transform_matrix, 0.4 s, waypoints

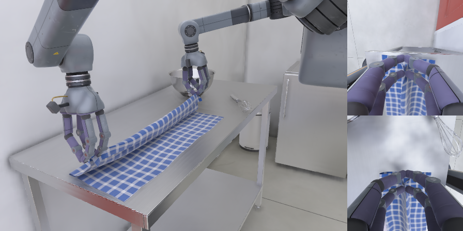R 579 -224 109, -10 -10 -99, -99 0 10, 0, tips 22 -4 177, 22 8 178, -22 9 175, -22 -10 176. L 564 430 109, -10 10 -99, 99 0 -11, 0, tips 22 4 176, 22 -8 177, -22 -9 176, -22 10 175. Camera 16 858 453, 51 -78 -35, -85 -53 -4
right matrix: 0.010 -0.995 -0.104 0.579 -0.995 0.001 -0.104 -0.224 0.103 0.104 -0.989 0.109; gripper: 0.000; thumb: 0.022 -0.004 0.177; index: 0.022 0.008 0.178; middle: -0.022 0.009 0.175; ring: -0.022 -0.010 0.176
left matrix: 0.012 0.994 -0.105 0.564 0.995 -0.001 0.103 0.430 0.103 -0.105 -0.989 0.109; gripper: 0.000; thumb: 0.022 0.004 0.176; index: 0.022 -0.008 0.177; middle: -0.022 -0.009 0.176; ring: -0.022 0.010 0.175

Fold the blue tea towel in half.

right matrix: 0.024 -0.976 -0.215 0.548 -0.994 0.000 -0.108 -0.224 0.105 0.217 -0.971 0.069; thumb: 0.022 0.027 0.157; index: 0.022 -0.037 0.147; middle: -0.022 -0.032 0.149; ring: -0.022 0.033 0.149
left matrix: 0.023 0.976 -0.218 0.540 0.995 0.000 0.102 0.430 0.099 -0.219 -0.971 0.069; thumb: 0.022 -0.027 0.157; index: 0.022 0.038 0.147; middle: -0.022 0.034 0.148; ring: -0.022 -0.031 0.149
